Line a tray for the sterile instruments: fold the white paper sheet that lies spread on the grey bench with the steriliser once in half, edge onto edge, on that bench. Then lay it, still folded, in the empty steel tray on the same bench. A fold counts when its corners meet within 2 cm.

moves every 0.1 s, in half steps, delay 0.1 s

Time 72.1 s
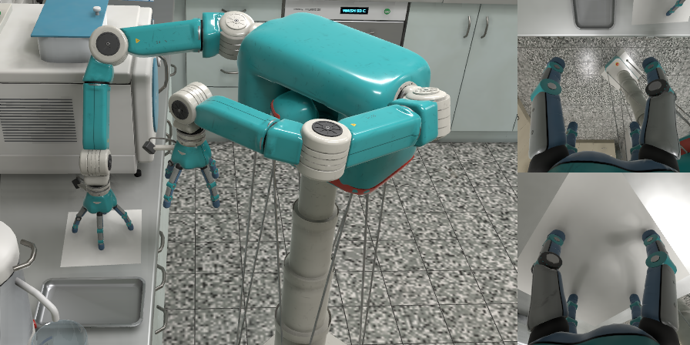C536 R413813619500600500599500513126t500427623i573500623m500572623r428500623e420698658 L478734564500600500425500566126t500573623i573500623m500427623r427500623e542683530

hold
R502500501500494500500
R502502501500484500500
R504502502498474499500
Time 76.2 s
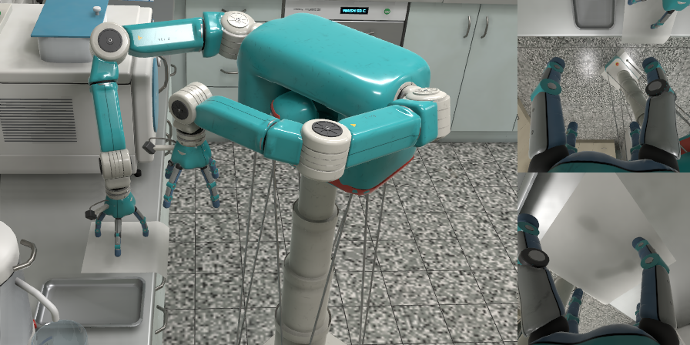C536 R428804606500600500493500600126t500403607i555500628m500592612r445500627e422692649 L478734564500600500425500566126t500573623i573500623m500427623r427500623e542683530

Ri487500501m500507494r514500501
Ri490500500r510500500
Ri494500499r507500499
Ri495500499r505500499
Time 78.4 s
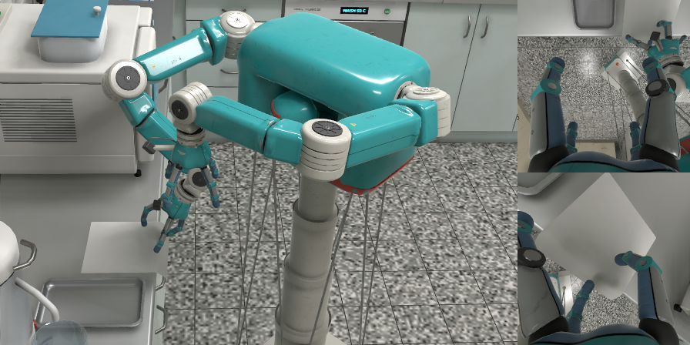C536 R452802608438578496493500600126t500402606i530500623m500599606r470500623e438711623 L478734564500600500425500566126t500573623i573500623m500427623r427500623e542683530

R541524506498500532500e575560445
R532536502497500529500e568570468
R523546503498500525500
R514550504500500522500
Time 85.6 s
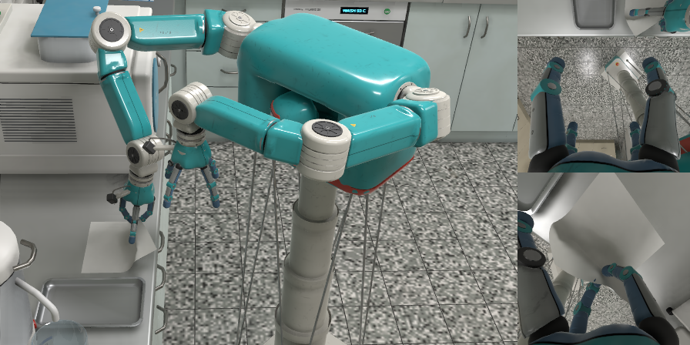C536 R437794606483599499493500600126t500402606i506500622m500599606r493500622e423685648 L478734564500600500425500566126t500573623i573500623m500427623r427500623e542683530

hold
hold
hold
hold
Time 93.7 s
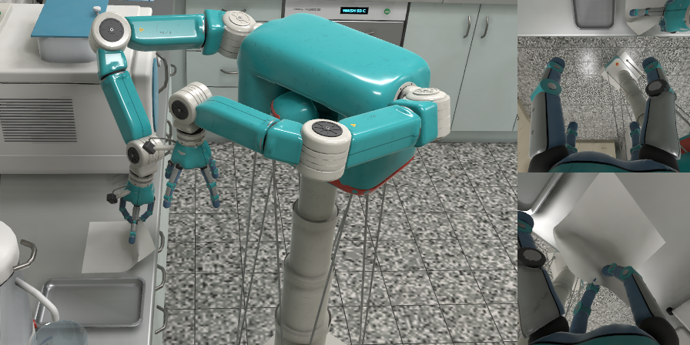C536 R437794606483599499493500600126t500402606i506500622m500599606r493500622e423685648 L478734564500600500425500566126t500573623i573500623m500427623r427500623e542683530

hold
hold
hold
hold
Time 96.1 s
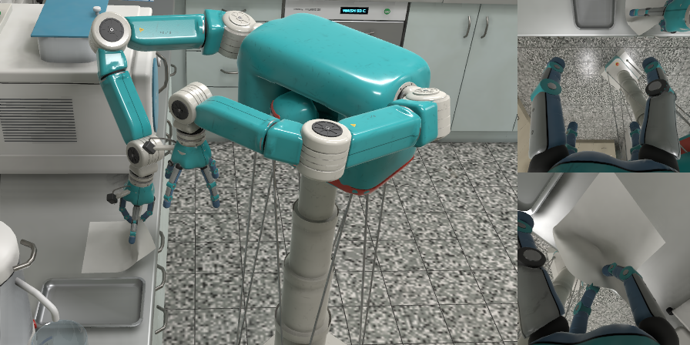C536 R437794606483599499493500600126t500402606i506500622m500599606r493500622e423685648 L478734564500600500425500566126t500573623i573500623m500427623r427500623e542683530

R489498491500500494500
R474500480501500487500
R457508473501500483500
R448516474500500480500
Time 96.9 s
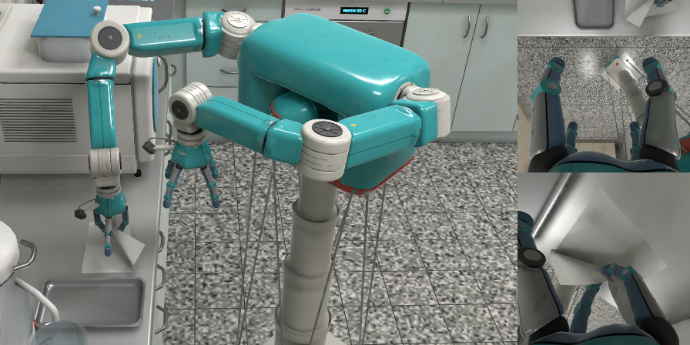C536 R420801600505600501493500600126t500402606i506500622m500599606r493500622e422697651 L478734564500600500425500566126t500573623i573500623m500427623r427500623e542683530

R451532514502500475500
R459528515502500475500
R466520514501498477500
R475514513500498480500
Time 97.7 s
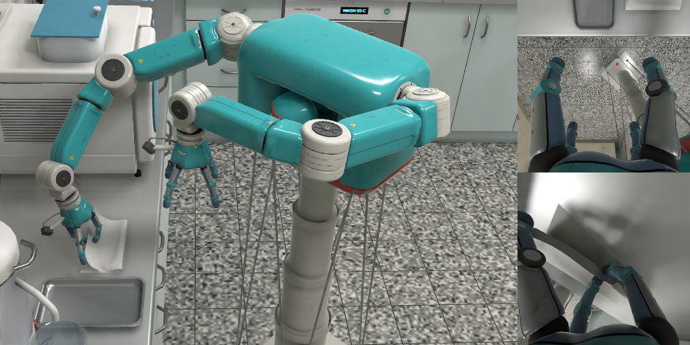C536 R408810604531595502493500600126t500402606i506500622m500599606r493500622e424714650 L478734564500600500425500566126t500573623i573500623m500427623r427500623e542683530

R499496502
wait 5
Ri507500500r493500500
hold
hold
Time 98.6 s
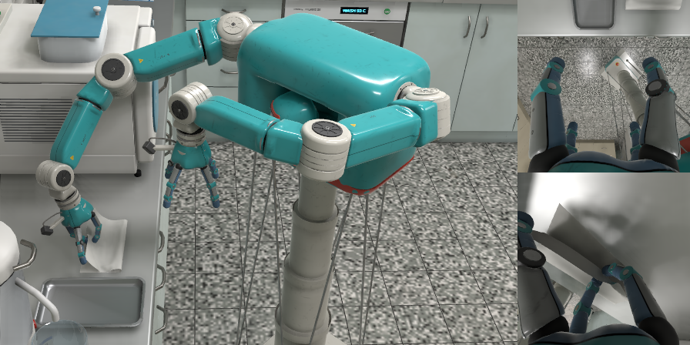C536 R408809604531595502493500600126t500402606i508500622m500599606r491500622e424714650 L478734564500600500425500566126t500573623i573500623m500427623r427500623e542683530

Ri508500500r492500500
Ri509500501r492500501
Ri509500501r491500501
Ri508500501
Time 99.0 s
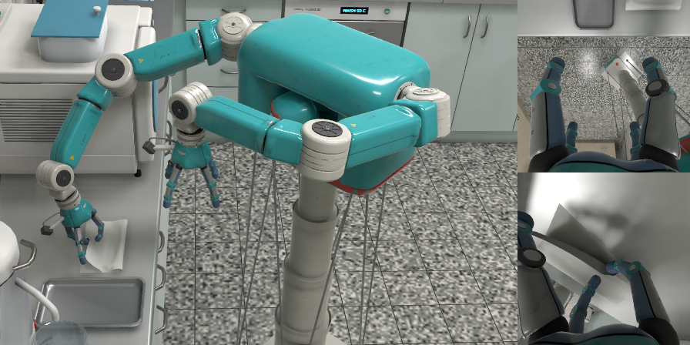C536 R408809604531595502493500600126t500402606i517500622m500599606r482500623e424714650 L478734564500600500425500566126t500573623i573500623m500427623r427500623e542683530

hold
hold
hold
R487494501501500503500
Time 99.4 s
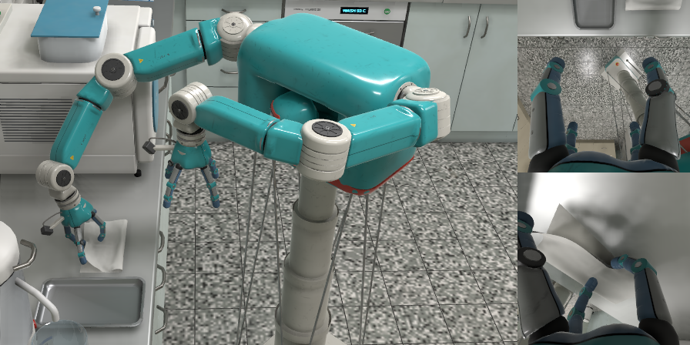C536 R408809604531595502493500600126t500402606i523500623m500599606r477500623e424714650 L478734564500600500425500566126t500573623i573500623m500427623r427500623e542683530

R474490500500500504500
R473484497500500506500
R477478499499500508500
R485462500498500514500
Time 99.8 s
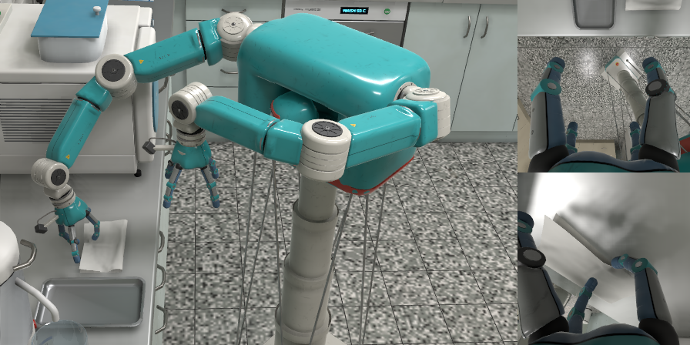C536 R403808604527596502493500600126t500402606i524500623m500599606r477500623e424713650 L478734564500600500425500566126t500573623i573500623m500427623r427500623e542683530

R497450501499500519500
R524456506499500519500
R549472507499500519500
R569482507500500520500
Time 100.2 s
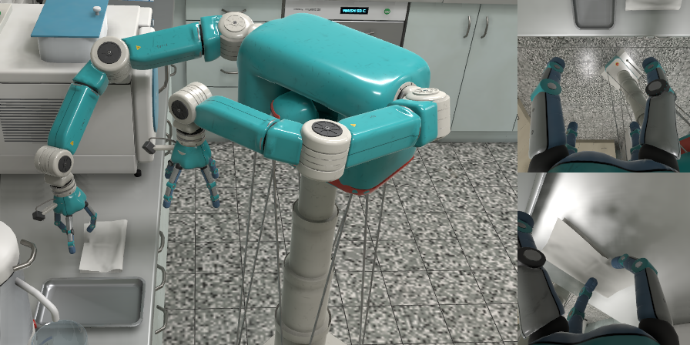C536 R404799604515599501493500600126t500402606i524500623m500599606r477500623e421700656 L478734564500600500425500566126t500573623i573500623m500427623r427500623e542683530

R578486506501500518500e498442495
R572490508498500514500
R558492507499500513500
R533494505
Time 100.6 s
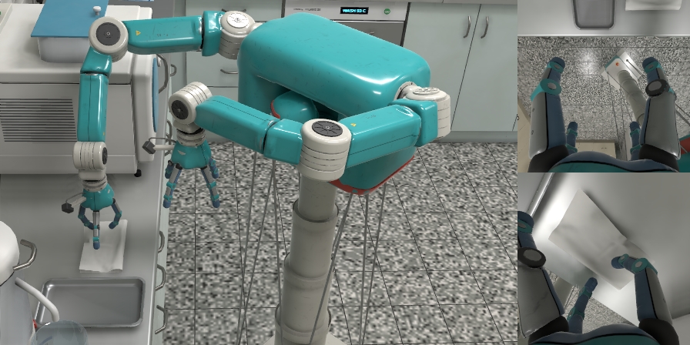C536 R419797605502600500493500600126t500402606i524500623m500599606r477500623e421690654 L478734564500600500425500566126t500573623i573500623m500427623r427500623e542683530

hold
hold
hold
hold
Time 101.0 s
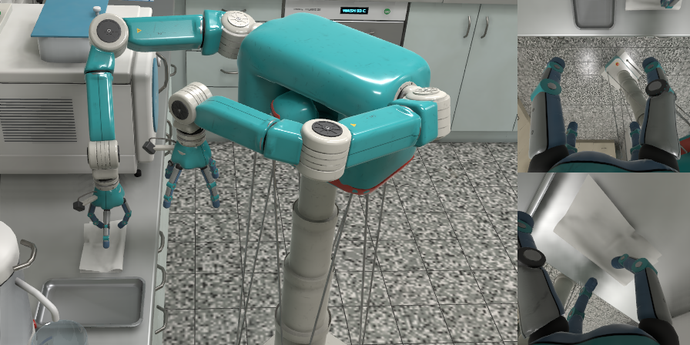C536 R422797605500600500493500600126t500402606i524500623m500599606r477500623e421689653 L478734564500600500425500566126t500573623i573500623m500427623r427500623e542683530

Rt500502502i510500500m500497502r491500500
Rt500513511i515500503m500487510r487500502
Rt500521516i516500503m500486511r484500503
Rt500519512i516500502m500485510r484500502
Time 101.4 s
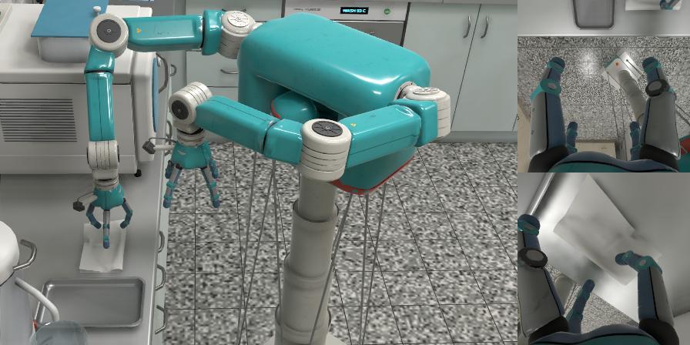C536 R421797605500600500493500600126t500413615i536500625m500590613r466500625e421689654 L478734564500600500425500566126t500573623i573500623m500427623r427500623e542683530

Rt500515507i516500500m500486508r484500501
Rt500511503i517500499r483500500
Rt500512502i517500499m500491504r483500499
Rt500509501i517500497m500493502r483500497
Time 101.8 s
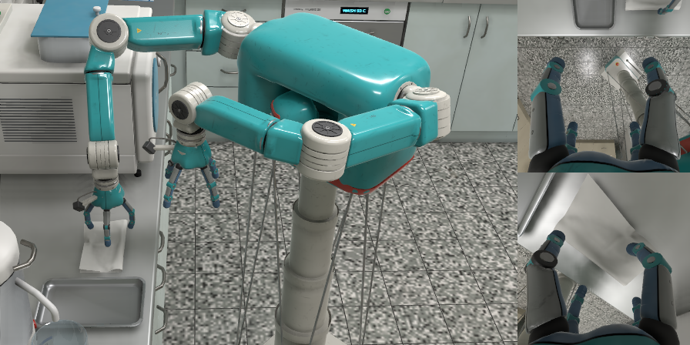C536 R421797605500600500493500600126t500432623i555500625m500576621r447500626e421689654 L478734564500600500425500566126t500573623i573500623m500427623r427500623e542683530

Ri516500496m500494501r483500496
Ri516500495m500495501r484500495
Ri516500494m500494501r484500494
Ri516500493m500494501r484500493
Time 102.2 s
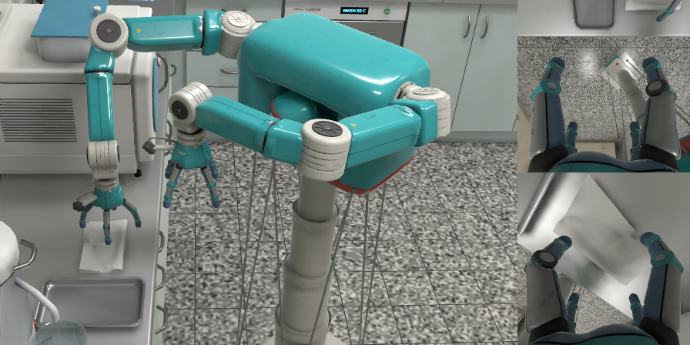C536 R421797605500600500493500600118t500437623i574500621m500569623r427500621e421689654 L478734564500600500425500566126t500573623i573500623m500427623r427500623e542683530

R501500503i515500492m500494501r485500492
R493512506i513500492m500496500r486500492
R487526510i510500493m500498500r489500493
R484534513i507500495r492500495
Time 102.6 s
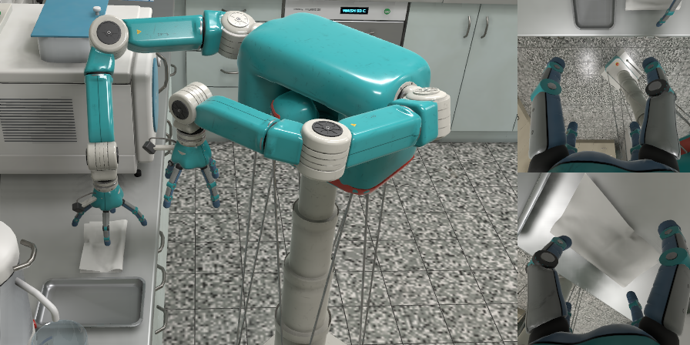C536 R420800606500600500493500600113t500437623i590500612m500563623r410500612e421692654 L478734564500600500425500566126t500573623i573500623m500427623r427500623e542683530

R482534512i505500497r494500496
R485532511i504500497r495500496
R491528507i504500497r495500496
R496524505i504500497
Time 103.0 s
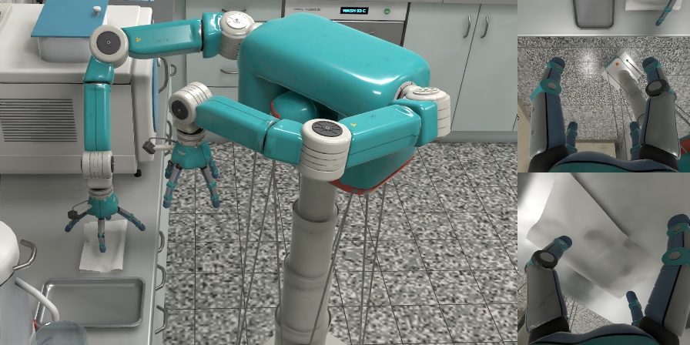C536 R417808608500600500493500600112t500437623i594500609m500563623r405500608e421697654 L478734564500600500425500566126t500573623i573500623m500427623r427500623e542683530

R498522504
R501520503
R502518501
R502510501
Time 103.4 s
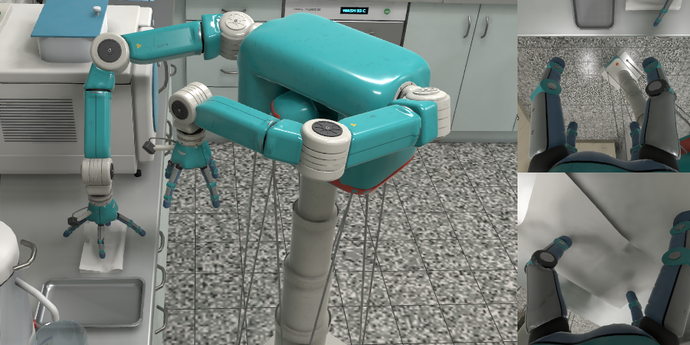C536 R416813608500600500492500600112t500437623i598500606m500563623r403500607e421702652 L478734564500600500425500566126t500573623i573500623m500427623r427500623e542683530

hold
hold
hold
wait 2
R502500501499492502500 L505498498
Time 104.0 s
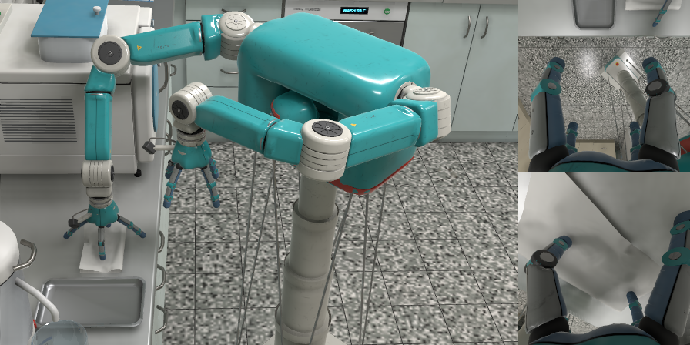C536 R416813608500600500493500600113t500437623i598500606m500563623r403500607e422702652 L478734564500600500425500566126t500573623i573500623m500427623r427500623e542683530

R504502502499484502500 L509498493
R508502501498474499500 L515498485
R510500502498466499500 L523498477
R511500500500462500500 L528498470
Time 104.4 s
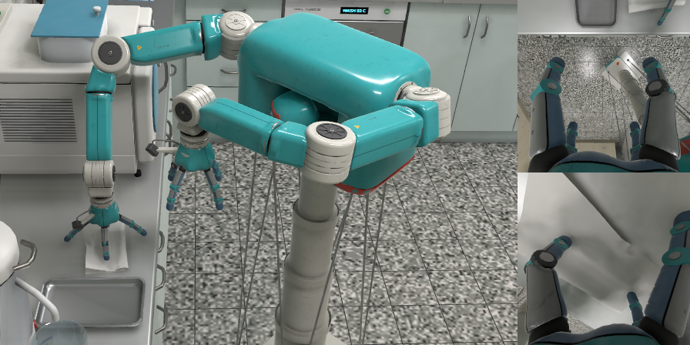C536 R418813608500600500475500597114t500437623i598500606m500565623r403500607e422702652 L481734561500600500425500566126t500573623i573500623m500427623r427500623e545683527

R512502498500460500500 L534498466
R513500499498460499500e502496490 L538496462
R515500500498460499500e501500492 L539496458
R512500496500460500500 L540498456
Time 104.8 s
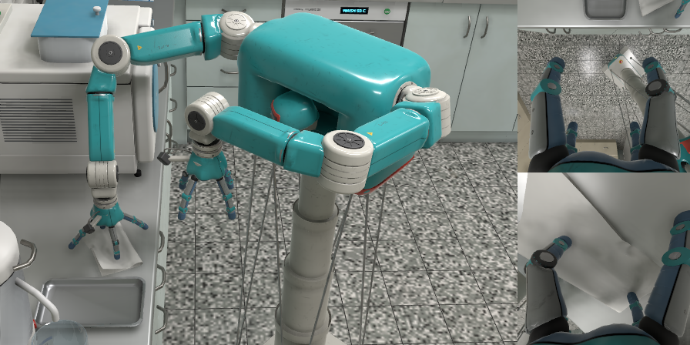C536 R420813607500600500449500586115t500437623i598500606m500565623r403500607e422701651 L488734552500600500425500566126t500573623i573500623m500427623r427500623e553683519

R514500497500460500500 L543498455
R514500497498460499500 L542496457
R514500497498460499500 L542498457
R515500495500460500500 L538498460
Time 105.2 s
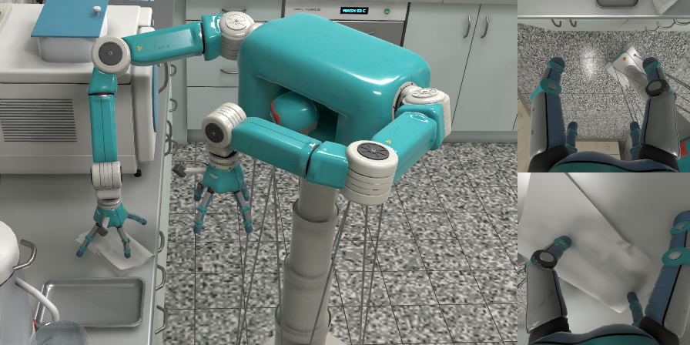C536 R422813607500600500426500567115t500437623i598500606m500565623r403500607e422701650 L497734542500600500425500566126t500573623i573500623m500427623r427500623e564684512

R515500495500460500500 L534496464
R515500495498460499500 L528498468
R515500495498460499500 L523498475
R516500494500460500500 L518496484
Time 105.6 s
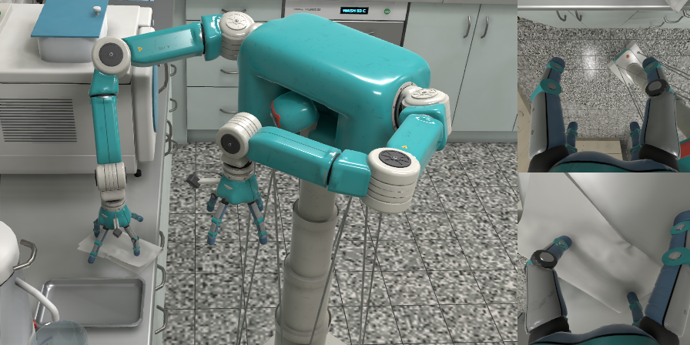C536 R425813605500600500410500543115t500437623i598500606m500565623r403500607e422701649 L504734535500600500425500566126t500573623i573500623m500427623r427500623e571684508

R516500494500460500500 L511496489
R516500494501460498500 L506498496
R513500495500462500500e504502484 L503498499
R513500495498464499500e504500484
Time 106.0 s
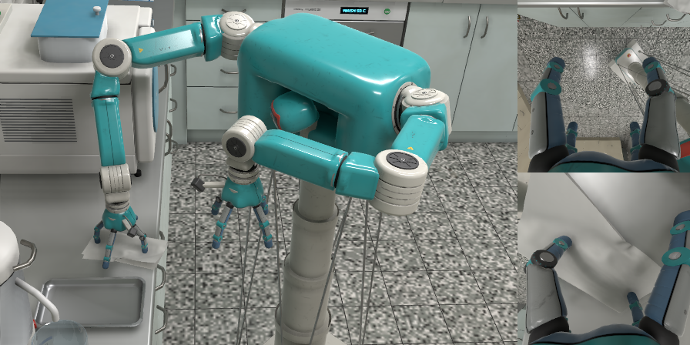C536 R428813603499600500401499516115t500437623i598500606m500565623r403500607e423701646 L505734533500600500425500566126t500573623i573500623m500427623r427500623e573684508

R513500495498466499500
R512500496500474500500
R510500498501480498500
R506500500501488498500
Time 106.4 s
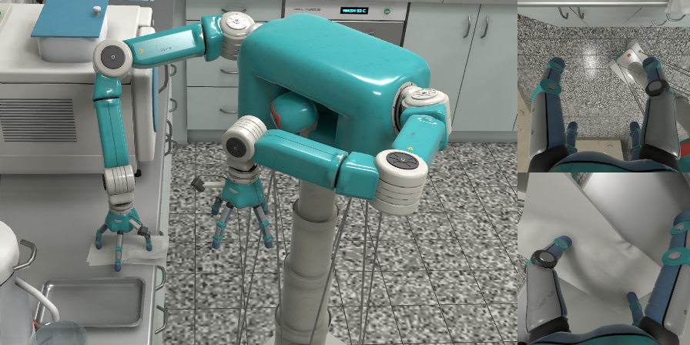C536 R430813602500600500400500496114t500437623i598500606m500565623r403500607e424701645 L505734533500600500425500566126t500573623i573500623m500427623r427500623e573684508

R504498502500494500500
R502482501
R502466501
R506452502
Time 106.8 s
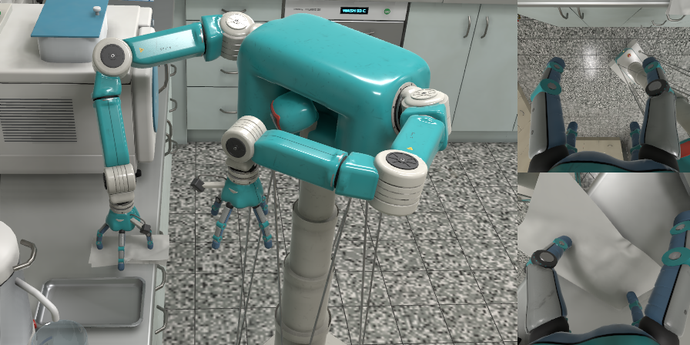C536 R430810602500600500400500493113t500437623i598500606m500563623r403500607e423698646 L505734533500600500425500566126t500573623i573500623m500427623r427500623e573684508

R514452504
R510466502
hold
hold
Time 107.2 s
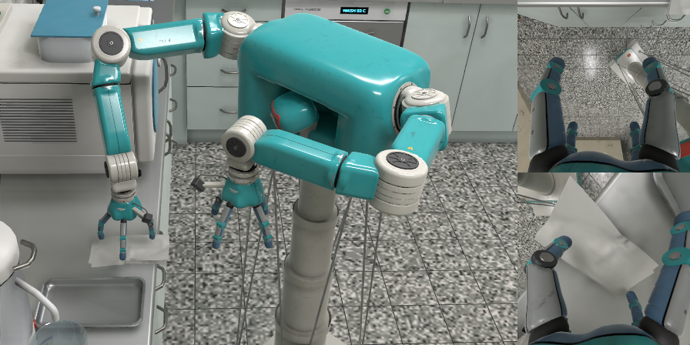C536 R432803602500600500400500493113t500437623i598500606m500563623r403500607e422693647 L505734533500600500425500566126t500573623i573500623m500427623r427500623e573684508

hold
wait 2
L503496503
L503494503
hold
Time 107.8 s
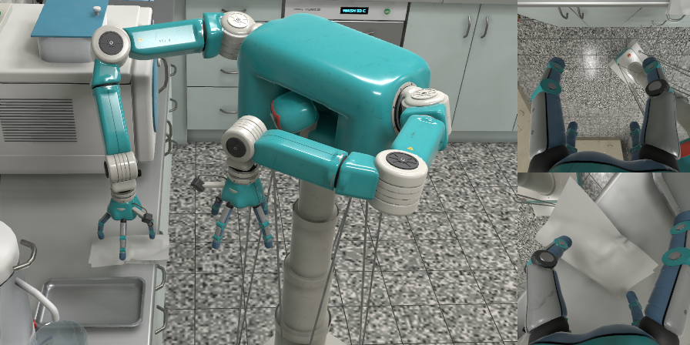C536 R432803602500600500400500493113t500437623i598500606m500563623r403500607e422693647 L505734533500600500425500566126t500573623i573500623m500427623r427500623e573684508

hold
hold
Rt500515501m500487501
Rt500526502m500483502
Rt500526501m500484501
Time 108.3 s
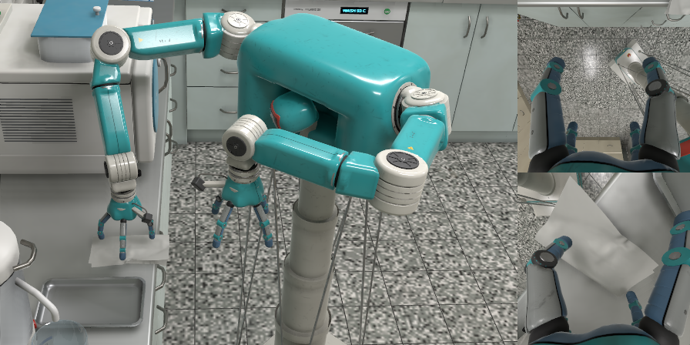C536 R432803602500600500400500493099t500445624i598500606m500557624r403500607e422693647 L505734533500600500425500566126t500573623i573500623m500427623r427500623e573683508

Rt500520498m500484500
Rt500512497m500484499
Rt500506498m500485498
Rt500501500m500490499
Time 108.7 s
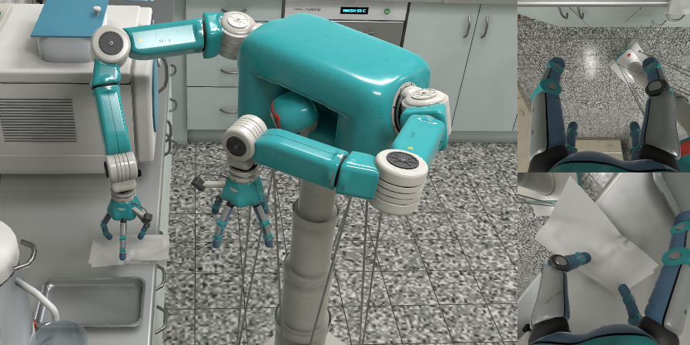C536 R432803602500600500400500493055t500470623i598500606m500538624r403500607e422693647 L505734533500600500425500566126t500573623i573500623m500427623r427500623e573683508

hold
hold
hold
R507502483m500499500
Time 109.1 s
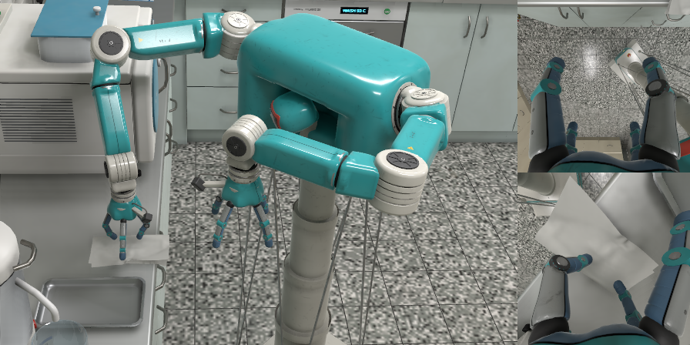C536 R432803602500600500400500493047t500470623i598500606m500530623r403500607e422693647 L505734533500600500425500566126t500573623i573500623m500427623r427500623e573683508

R512508466
R513510458
R513512458 L502498501
R510514472
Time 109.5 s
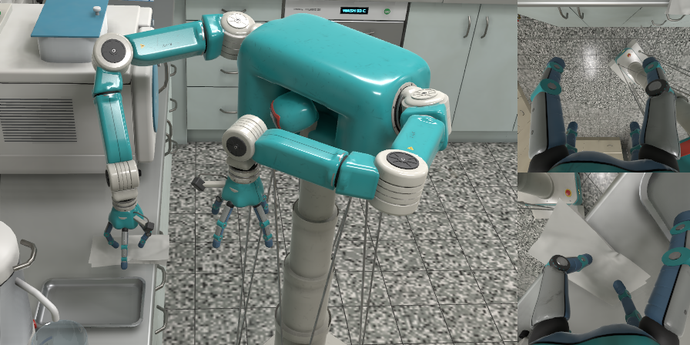C536 R434806594500600500400500493047t500470623i598500606m500530623r403500607e425698640 L505734533500600500425500566126t500573623i573500623m500427623r427500623e573684508

R507516488
R503518497
R500520500
R502520501
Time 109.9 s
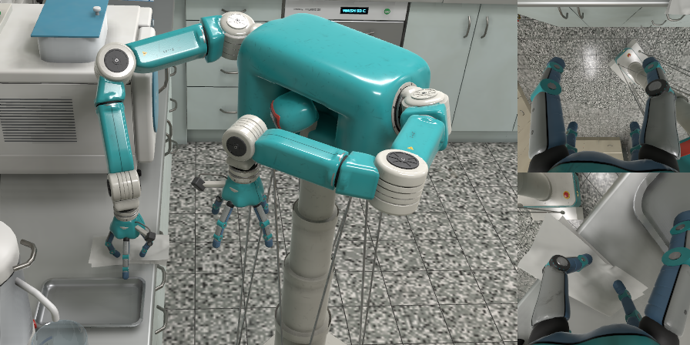C536 R435811592500600500400500493047t500470623i598500606m500530623r403500607e426702638 L505734534500600500425500566126t500573623i573500623m500427623r427500623e573684508

R502518501
hold
R501502503
R501502503
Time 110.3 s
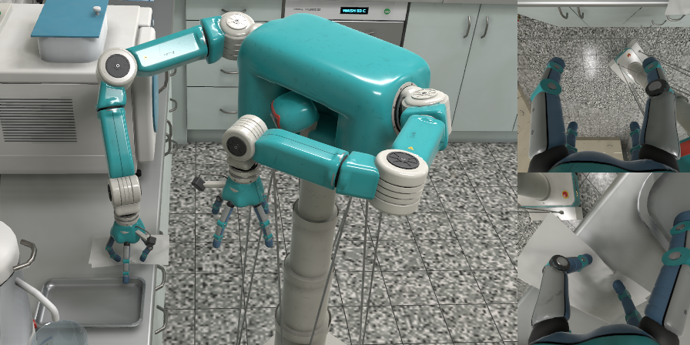C536 R435813592500600500400500493046t500470623i598500606m500529623r403500607e427704638 L505734534500600500425500566126t500573623i573500623m500427623r427500623e573684508

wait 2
Rt500487500m500512500
hold
Rm500512500
Rm500510501
hold
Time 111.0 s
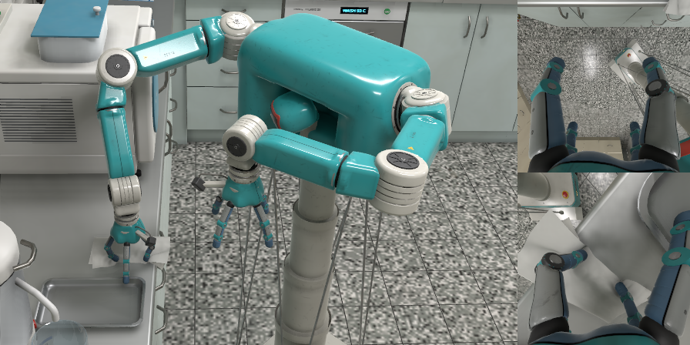C536 R435813592500600500400500493063t500460623i598500606m500536622r403500607e427704638 L505734533500600500425500566126t500573623i573500623m500427623r427500623e573684508

hold
hold
hold
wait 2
R501482503
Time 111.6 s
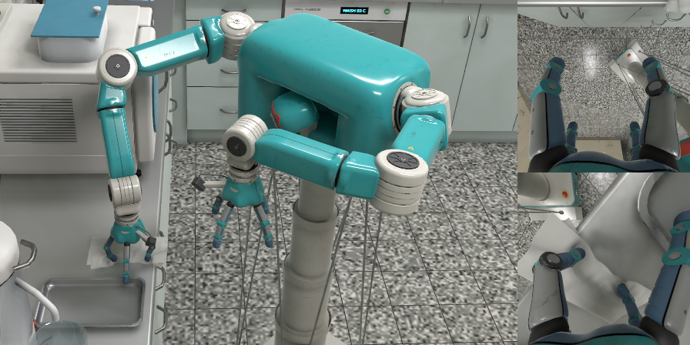C536 R435813592499600500400499493068t500458623i598500606m500539622r403500607e427704638 L505734534500600500425500566126t500573623i573500623m500427623r427500623e573684508

R501464503
R497460503500506500500
R494466504500514500500e495472507
R490476502501522498500
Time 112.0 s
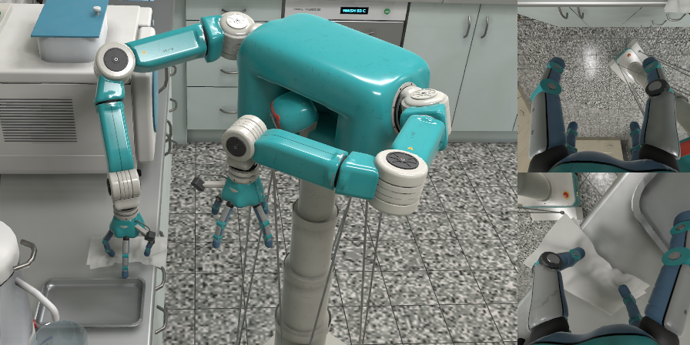C536 R434807592500600500400500496072t500457623i598500606m500543623r402500607e426698639 L505734533500600500425500566126t500573623i573500623m500427623r427500623e573683508

R486486503501530498500
R485492505500534500500
R483490504500536500500
R483490504500534500500
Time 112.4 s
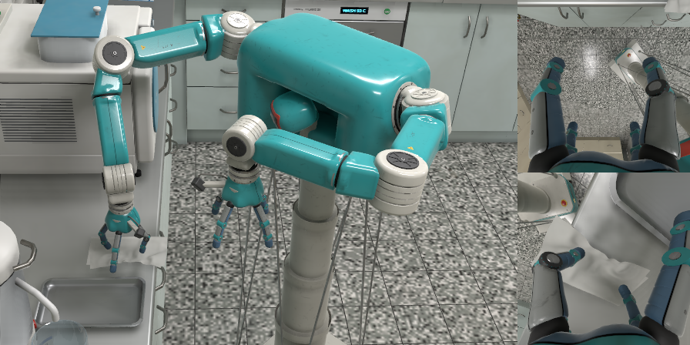C536 R431804592500600500402500519072t500457623i598500606m500543623r402500607e425697641 L505734533500600500425500566126t500573623i573500623m500427623r427500623e573683508

R485490505500534500500
R485490505500534500500
R483490504500534500500
R483490504500534500500
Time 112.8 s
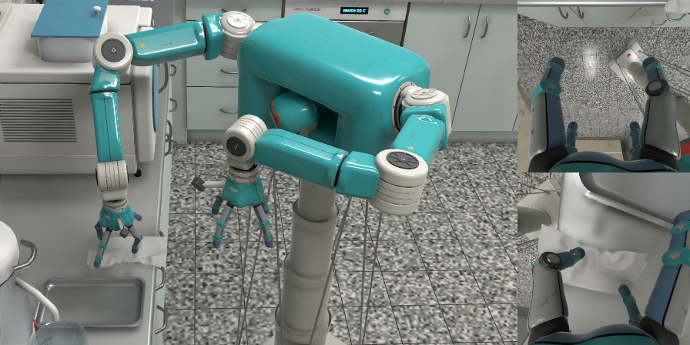C536 R427803593500600500410500544073t500457623i598500606m500543623r402500607e424696643 L505734533500600500425500566126t500573623i573500623m500427623r427500623e573683508

R483492504500536500500
R483492504502536501500
R485494505502534501500
R483496504500534500500
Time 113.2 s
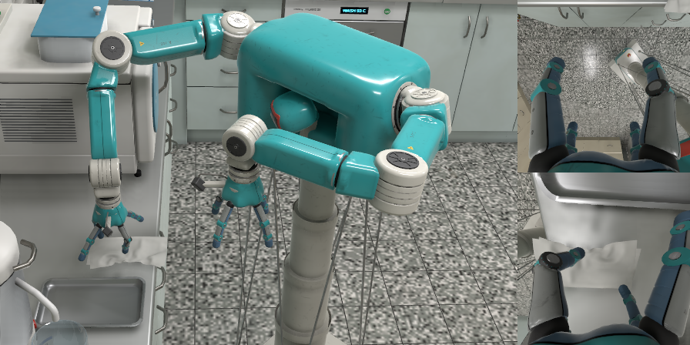C536 R423801594500600501425500566073t500457623i598500606m500543623r402500607e424696644 L505734534500600500425500566126t500573623i573500623m500427623r427500623e573683508

R483500504500534500500
R483500504500534500500e500502500
R483500504500534500500e501500498
R481498503499534502500
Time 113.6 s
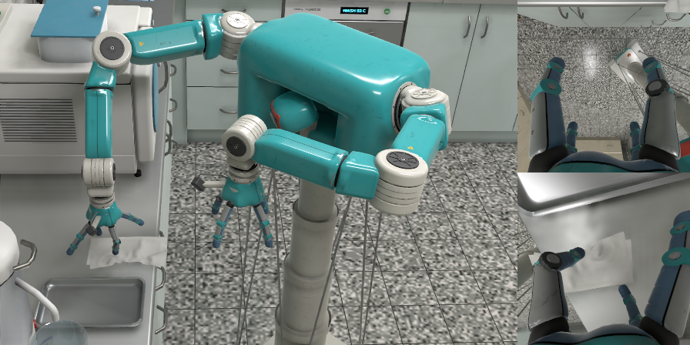C536 R419802594500600500444500583073t500457623i598500606m500543623r402500607e423696644 L505734533500600500425500566126t500573623i573500623m500427623r427500623e573683508

R481500505500534500500
R481500505500534500500
R483500504500534500500
R481498503500534500500
